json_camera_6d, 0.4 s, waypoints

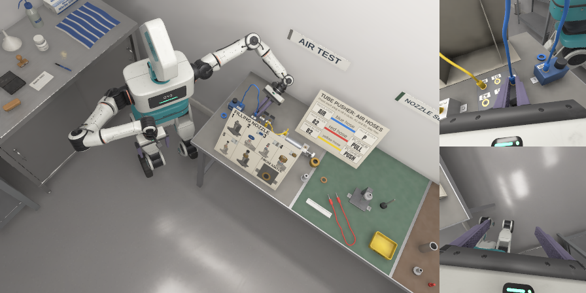R -331 16 1670, -8 44 90, -89 37 -26, 128. L 223 -200 1967, -65 71 28, -64 -71 30, 14. Base. Camera 2592, 8 -44 -90
{"right": {"position": [-0.331, 0.016, 1.670], "rotation": [0.445, 0.820, -0.361, -0.892, 0.371, -0.256], "gripper": 0.128}, "left": {"position": [0.223, -0.200, 1.967], "rotation": [-0.415, -0.015, -0.910, -0.640, -0.706, 0.304], "gripper": 0.014}, "base": [0.000, 0.000, 0.000]}

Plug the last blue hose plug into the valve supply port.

{"right": {"position": [-0.329, 0.017, 1.670], "rotation": [0.445, 0.821, -0.359, -0.892, 0.370, -0.258], "gripper": 0.128}, "left": {"position": [0.221, -0.195, 1.974], "rotation": [-0.455, 0.039, -0.890, -0.636, -0.714, 0.294], "gripper": 0.000}, "base": [-0.001, 0.000, 0.000]}
